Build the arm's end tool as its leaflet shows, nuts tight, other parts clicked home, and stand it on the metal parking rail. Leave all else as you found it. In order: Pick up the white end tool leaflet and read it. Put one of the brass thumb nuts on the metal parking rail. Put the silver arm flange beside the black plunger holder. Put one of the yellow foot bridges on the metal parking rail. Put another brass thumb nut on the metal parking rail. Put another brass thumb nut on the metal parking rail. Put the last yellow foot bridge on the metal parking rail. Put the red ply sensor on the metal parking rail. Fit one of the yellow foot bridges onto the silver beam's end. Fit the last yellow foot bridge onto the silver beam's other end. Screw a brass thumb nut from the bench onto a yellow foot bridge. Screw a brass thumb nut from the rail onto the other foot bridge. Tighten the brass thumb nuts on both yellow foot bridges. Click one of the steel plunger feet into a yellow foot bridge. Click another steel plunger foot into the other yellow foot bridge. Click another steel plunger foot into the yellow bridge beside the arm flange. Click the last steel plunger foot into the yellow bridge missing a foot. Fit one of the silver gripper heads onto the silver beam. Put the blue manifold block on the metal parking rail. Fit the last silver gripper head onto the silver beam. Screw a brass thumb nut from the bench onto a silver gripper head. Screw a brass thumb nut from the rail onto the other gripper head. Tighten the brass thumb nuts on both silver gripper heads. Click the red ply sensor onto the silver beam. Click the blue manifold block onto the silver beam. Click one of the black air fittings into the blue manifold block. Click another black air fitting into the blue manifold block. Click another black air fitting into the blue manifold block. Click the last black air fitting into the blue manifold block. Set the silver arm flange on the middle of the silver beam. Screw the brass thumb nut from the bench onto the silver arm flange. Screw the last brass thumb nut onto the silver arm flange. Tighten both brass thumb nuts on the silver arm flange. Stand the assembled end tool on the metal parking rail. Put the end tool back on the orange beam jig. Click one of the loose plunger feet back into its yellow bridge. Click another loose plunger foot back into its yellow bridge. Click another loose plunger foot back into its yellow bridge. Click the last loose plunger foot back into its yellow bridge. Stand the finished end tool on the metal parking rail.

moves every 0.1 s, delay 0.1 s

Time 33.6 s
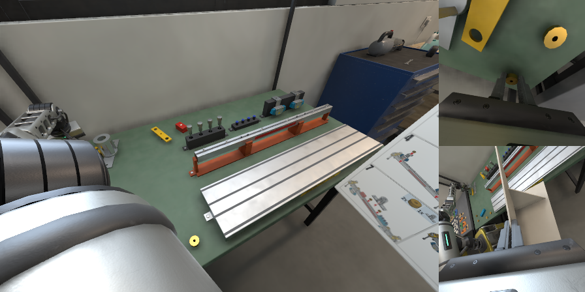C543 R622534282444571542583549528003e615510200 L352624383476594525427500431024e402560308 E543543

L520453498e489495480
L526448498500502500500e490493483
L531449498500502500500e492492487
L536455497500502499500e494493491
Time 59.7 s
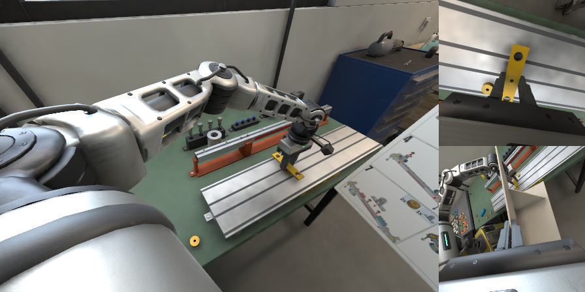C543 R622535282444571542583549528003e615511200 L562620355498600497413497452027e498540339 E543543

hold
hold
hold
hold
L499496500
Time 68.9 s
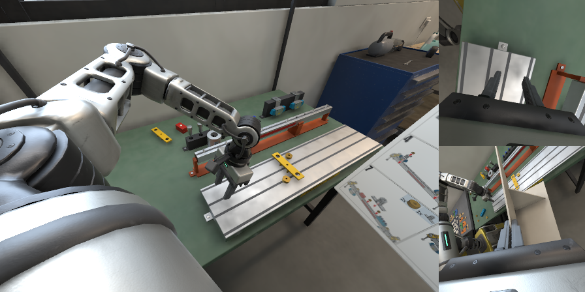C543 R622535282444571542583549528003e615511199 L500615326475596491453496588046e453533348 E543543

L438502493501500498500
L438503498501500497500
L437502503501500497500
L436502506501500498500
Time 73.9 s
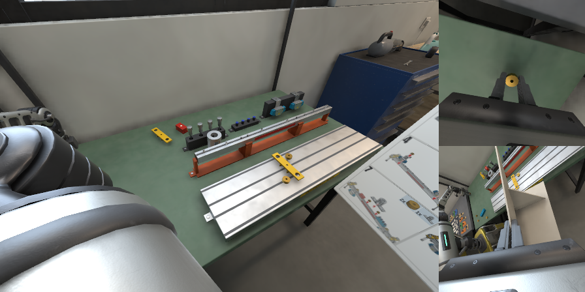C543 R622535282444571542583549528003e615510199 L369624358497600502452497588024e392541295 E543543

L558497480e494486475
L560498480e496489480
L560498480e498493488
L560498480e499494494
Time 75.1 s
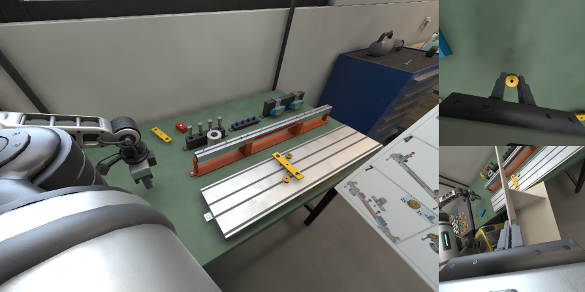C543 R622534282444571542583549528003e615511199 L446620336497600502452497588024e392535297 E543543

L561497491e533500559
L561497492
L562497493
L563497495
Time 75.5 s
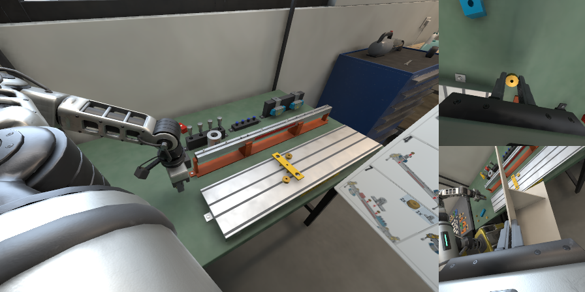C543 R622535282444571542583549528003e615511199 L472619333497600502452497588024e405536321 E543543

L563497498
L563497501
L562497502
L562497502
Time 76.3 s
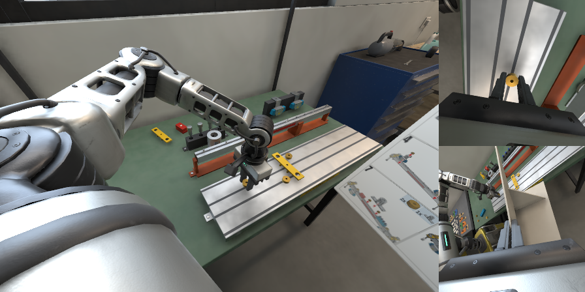C543 R622535282444571542583549528003e615511199 L526617334497600502452497588024e459535348 E543543

L552501502
L540506502
L523510502
L510512502
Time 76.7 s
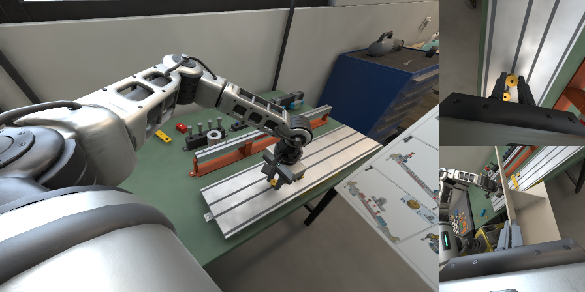C543 R622535282444571542583549528003e615511199 L546618335497600501452497588024e480538346 E543543

L502510501
L500506500
hold
hold
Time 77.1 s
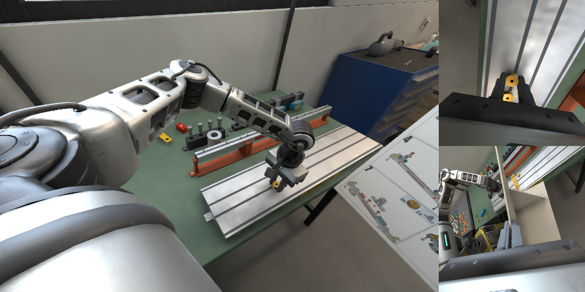C543 R622535282444571542583549528003e615511200 L548621335498600502452497588024e483540345 E543543

hold
L500503500501500500515
L500503500501500500509
hold
hold
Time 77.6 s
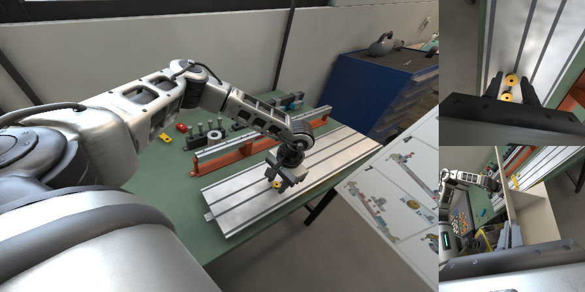C543 R622535282444571542583549528003e616511199 L548621335498600502452497588033e483540345 E543543

L499503500500500501500
hold
L499500500
L499496500
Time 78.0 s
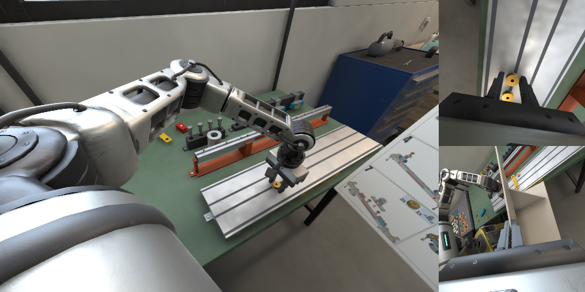C543 R622535282444571542583549528003e615511200 L548621335498600502452497588033e483540345 E543543

L498487501500501500500
L496475502500502500500
L490466505500505500515
Re500500501 L481460510500509500500e476476506
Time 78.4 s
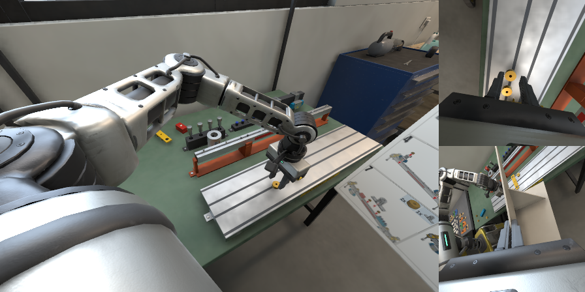C543 R622535282444571542583549528003e615511199 L547614335497600502454497589033e481537346 E543543

L469464514500512500500
L456475516500513500500
L446487517500514501500
L440495517500515501500
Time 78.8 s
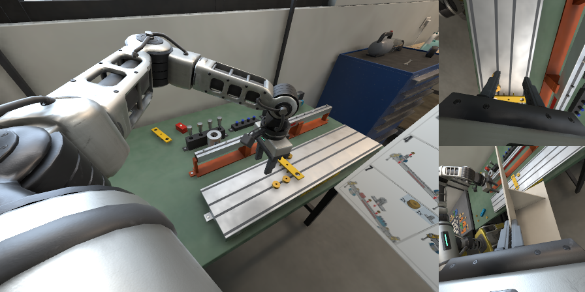C543 R622535282444571542583549528003e615511199 L532601341499600503470497595048e466529348 E543543

L438499517499515501500
L437500519500515500500
L439500522500515500500
L441501526500515501500
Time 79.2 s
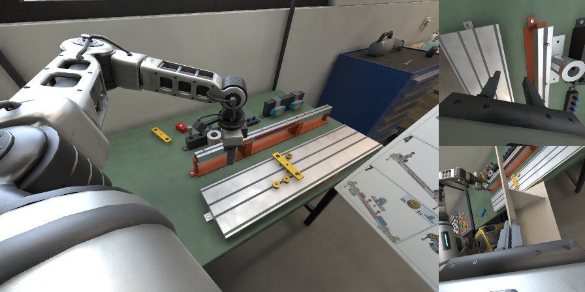C543 R622535282444571542583549528003e615511199 L509600348499600503490497599048e439530344 E543543

L443501531500515501500
L444500534500515501500
L445500536500515500500
L447500537500515500500
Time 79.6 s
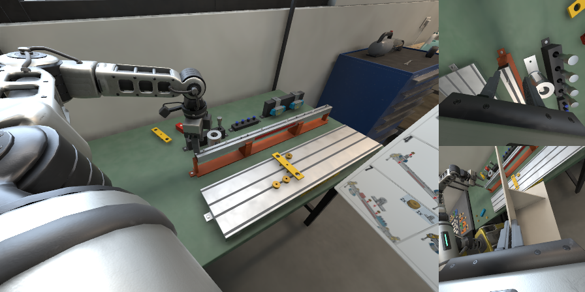C543 R622535282444571542583549528003e615511199 L481600362499600503514497599048e418533333 E543543

L450500540500515501500
L454500544500516501500
L457500548500516500500
L458500550501515500500
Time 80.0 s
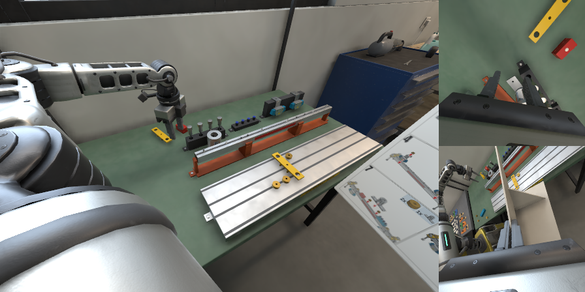C543 R622535282444571542583549528003e615511199 L460600380500600503536497593048e410534327 E543543

L460504548501515500500
L463512544501516501500
Re500499501 L467524536501515501500e522499518
L473536527501514501500
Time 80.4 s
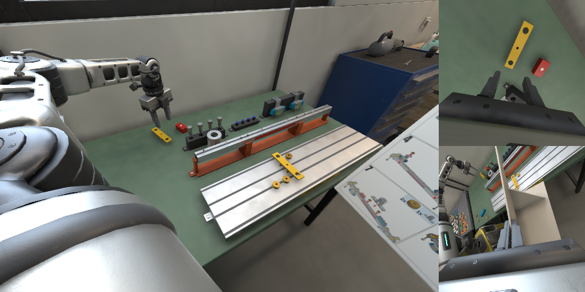C543 R622535282444571542583549528003e615511199 L443604399501600503556497583048e415534331 E543543

L479536519501512500500
L486531510500509500500
L493519506501506500500
hold
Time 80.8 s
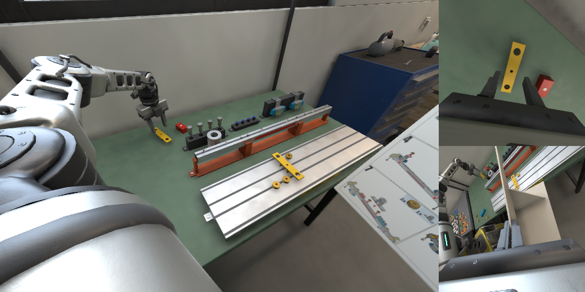C543 R622535282444571542583549528003e615511199 L434618406502600503568497573048e424536338 E543543

L500502501
hold
hold
hold
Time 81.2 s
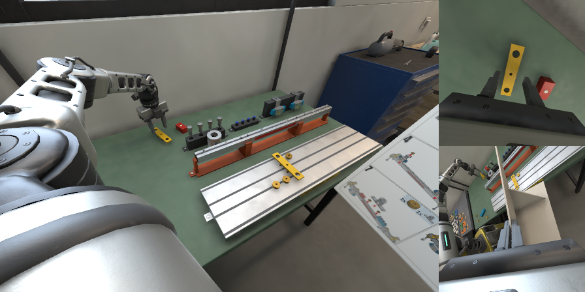C543 R622535282444571542583549528003e615511199 L434619407502600504569496573048e425537338 E543543

hold
L501500499
hold
hold
L500500500
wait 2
L500503500
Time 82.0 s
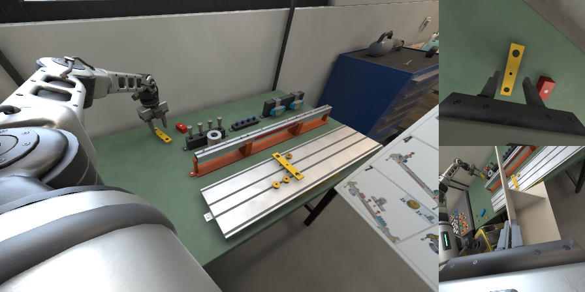C543 R622535282444571542583549528003e615511199 L434619407502600504569496573048e425537338 E543543

L500507500
L501512500
L501515500
L500514499
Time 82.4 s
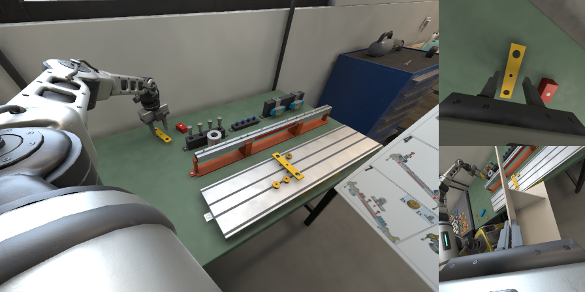C543 R622535282444571542583549528003e615511199 L435622407502600503569496573048e426538339 E543543

L500511499
L500507500
hold
L500501500
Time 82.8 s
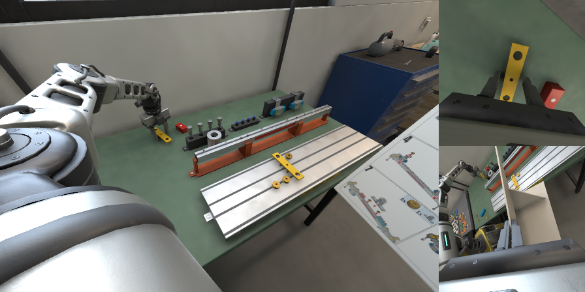C543 R622535282444571542583549528003e615511199 L435627406502600503569496573048e428540340 E543543

hold
L500500500500500500460
L500500500500500500460
L500500500500500500460
L500500500500500500490
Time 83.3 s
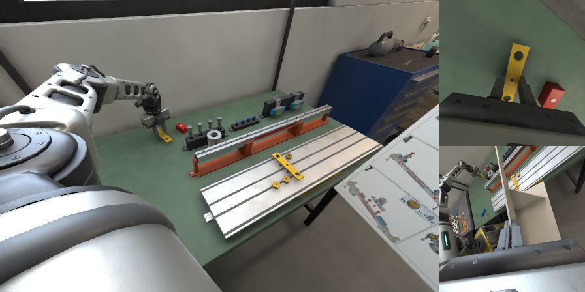C543 R622535282444571542583549528003e615511199 L435627406502600503569496573027e428541340 E543543

L499500500500500500490
L499500500500500500490
hold
L500500500
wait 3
L500496500
L502489499
L506476496500501500500
L511464492500502500500
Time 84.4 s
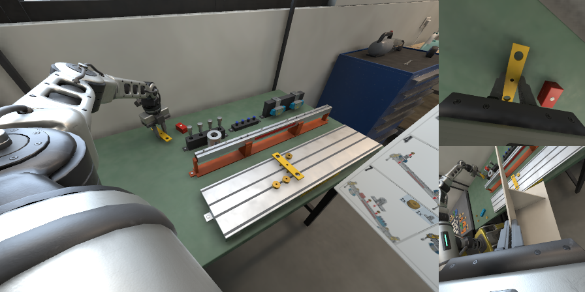C543 R622535282444571542583549528003e615511199 L435625406501600504569496573027e427539339 E543543

L516453488500503500500
L521448485499503500500
L525449483499503500500
L529455480499504500500
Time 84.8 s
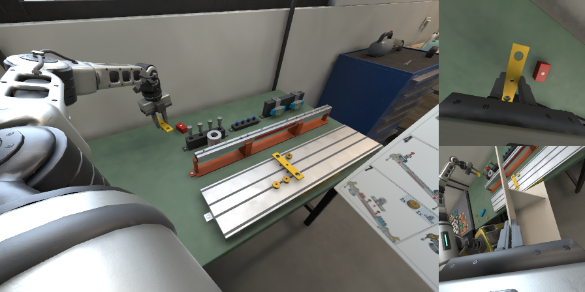C543 R622535282444571542583549528003e615511199 L442606402502600504571496570027e418534334 E543543

L536469475499504500500
L543483470500504500500
L549493467500504500500
L552498465499504500500
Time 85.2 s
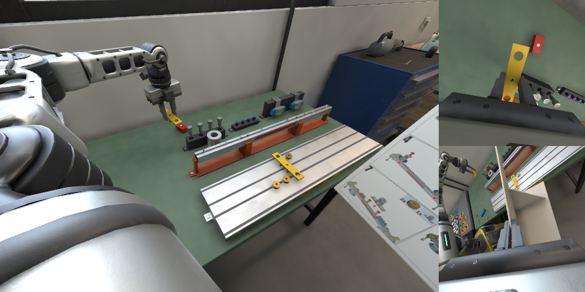C543 R622535282444571542583549528003e615511199 L457592391501600504575496566027e414533331 E543543

L553500464499504500500
Re500501500 L553501463499504500500e516493512
L553500463499504499500e520491514
L552499464500503499500e524491515
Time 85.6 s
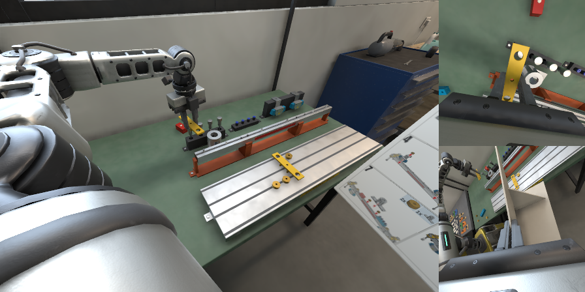C543 R622535282444571542583549528003e615511199 L479592376501600503579497561027e419531334 E543543

L552501464499503499500
L552500464499504500500
L552500464500504500500
L552501465500504499500
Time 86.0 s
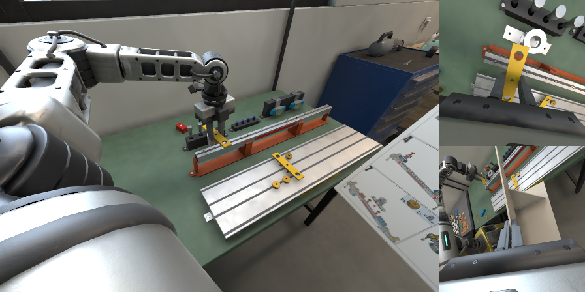C543 R622535282444571542583549528003e615511199 L501592361501600503582497557027e431528341 E543543

L548507467500504499500e545493512
L544515470500504500500e545498510
L536529475500504500500e542506507
L529542480499503499500e535516505
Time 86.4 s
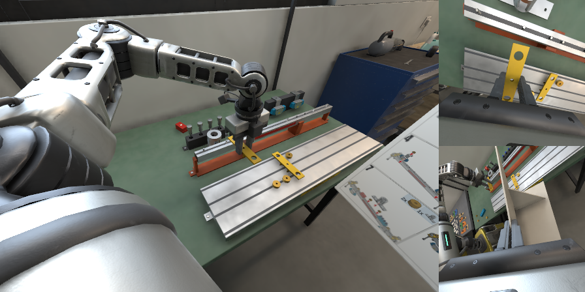C543 R622534282444571542583549528003e615511200 L522594347501600503585497552027e451525347 E543543

L521546485500503499500e529521503
L516543489500503499500e524517501
Re500504501 L508534494e516515500
L504523498
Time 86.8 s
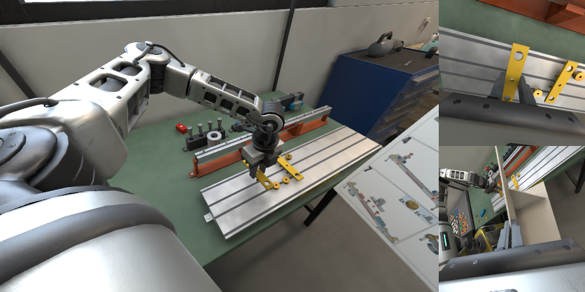C543 R622535282444571542583549528003e615511199 L533614340502600502587497548027e465533348 E543543

L501512500
L499507500
hold
hold
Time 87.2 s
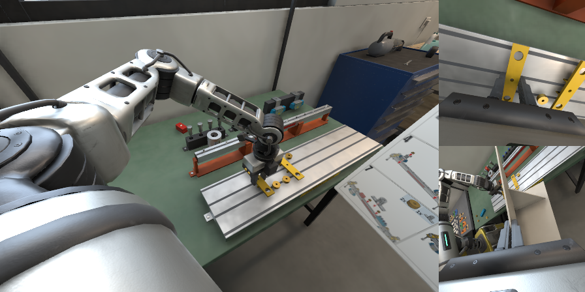C543 R622535282444571542583549528003e615511200 L534620339502600503588497548027e467536348 E543543

hold
L499502501500500500515
hold
hold
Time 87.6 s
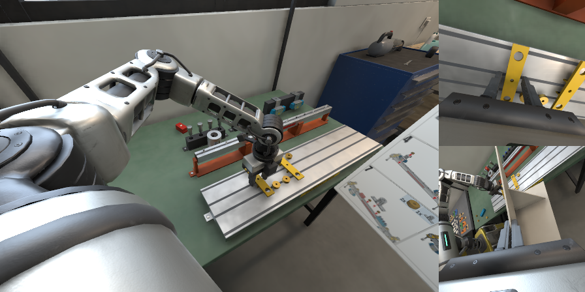C543 R622535282444571542583549528003e615511199 L533620339503600503588496548042e467536348 E543543

hold
L500497500
L500494500
L499486501500498500500
L497477502499494500500
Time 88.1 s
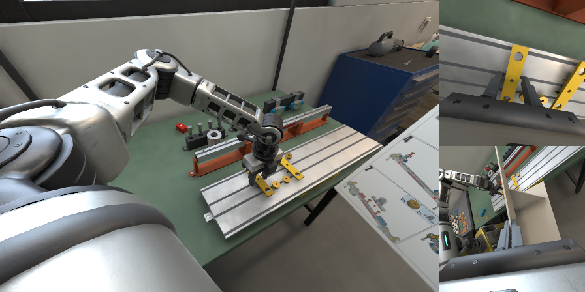C543 R622535282444571542583549528003e615511199 L533619339503600503588496548042e466536348 E543543

L494467506499486500510
L489459511499476499500
L485455516498467498500
L481457520498462498500
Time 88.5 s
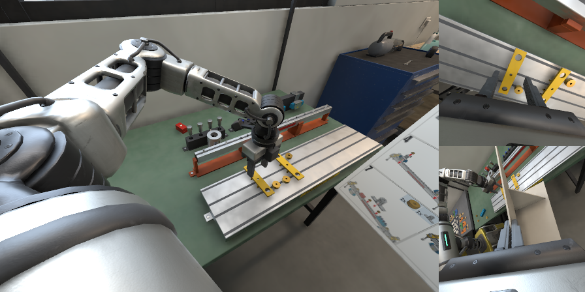C543 R622535282444571542583549528003e615511199 L531606342503600502576496565052e460531348 E543543

L476467526498460498500e469487495
L470479532499459498500
L464490537499459498500
L462496540499459498500
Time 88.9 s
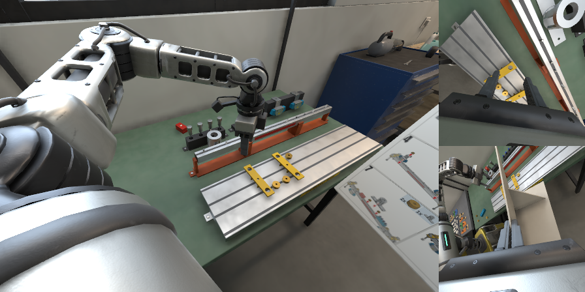C543 R622535282444571542583549528003e615511200 L521591353505600502527496596052e446526346 E543543

L461499542500459497500
L461500543501460497500
L460500543502460498500
L460500543502459498500
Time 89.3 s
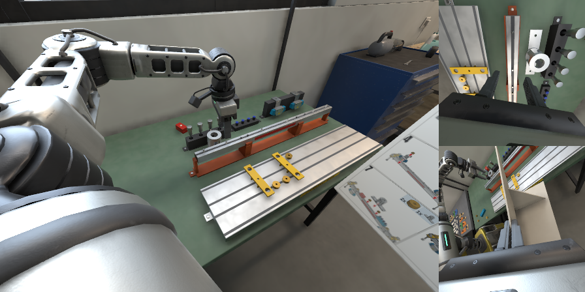C543 R622535282444571542583549528003e615511199 L504590370508600505467497594052e433528342 E543543

L459501542502459498500
L459501542502459499500e490499494
L459500542503460499500
L460499543503460499500
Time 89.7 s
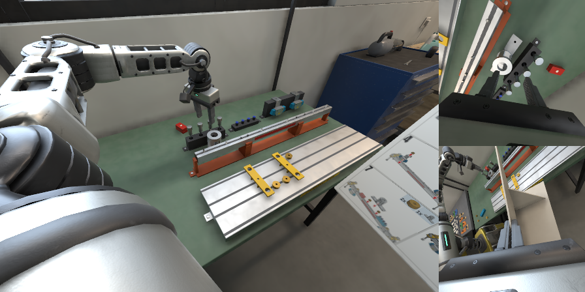C543 R622535282444571542583549528003e615511199 L487591389505599512418497558052e426529339 E543543

L460503541503459499500
L462507539503459500500
L466517534503460501500
L472529528503460501500
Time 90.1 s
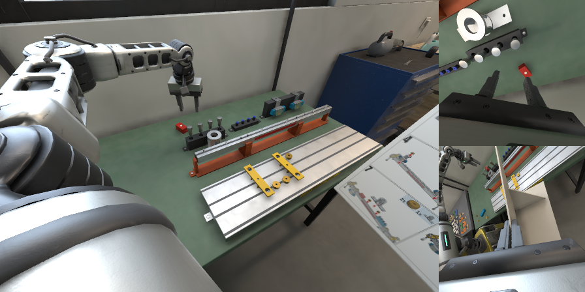C543 R622535282444571542583549528003e615511199 L469592406497599516400497500052e428530340 E543543

L477539523504460502500
L481544518503462502500
L486540513502469501500
L491529509502479501500
